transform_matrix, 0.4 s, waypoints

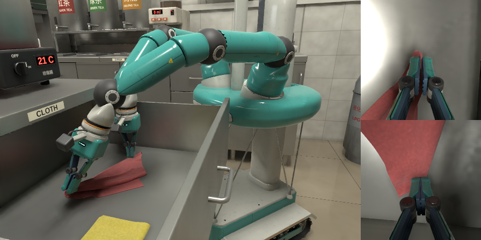R 580 74 624, 0 0 -100, 82 -58 0, 0. L 778 252 666, 50 0 -87, 61 -71 35, 2. Camera 781 811 990, -45 -83 -32, -88 48 -3
right matrix: 0.577 0.817 0.001 0.580 0.817 -0.577 0.003 0.074 0.003 -0.001 -1.000 0.624; gripper: 0.000
left matrix: 0.618 0.610 0.496 0.778 0.703 -0.712 -0.001 0.252 0.352 0.349 -0.868 0.666; gripper: 0.002

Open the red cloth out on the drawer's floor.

right matrix: 0.577 0.817 0.000 0.579 0.817 -0.577 0.003 0.074 0.002 -0.001 -1.000 0.623; gripper: 0.030
left matrix: 0.616 0.607 0.502 0.779 0.701 -0.713 0.002 0.252 0.359 0.351 -0.865 0.667; gripper: 0.030
